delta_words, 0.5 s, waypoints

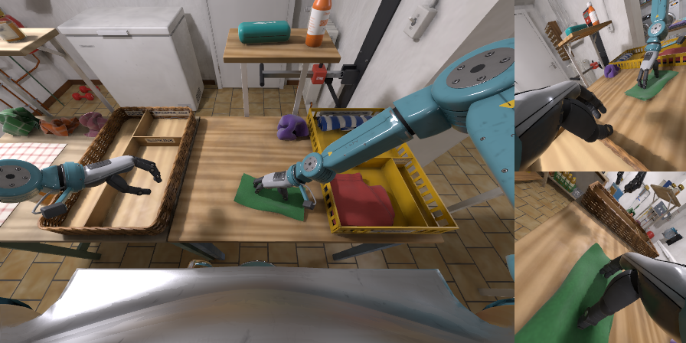R 51 561 264, -1 100 1, -95 -2 30, 91, tips 14 -6 125, 21 100 125, 4 101 125. L -294 420 226, 40 92 -2, -50 20 -84, 25, tips 15 -27 124, 21 -67 126, 4 -67 126. Base. Head 0 57. Camera 582, 0 84 54, 100 0 0

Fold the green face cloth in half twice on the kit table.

R right 9 down 2 near 20 tipnear 1 cw 12 close 18t501511502i500491502m500495500 L right 0 tipaway 0 close 1t500499500i500500500m500501500 B500500500
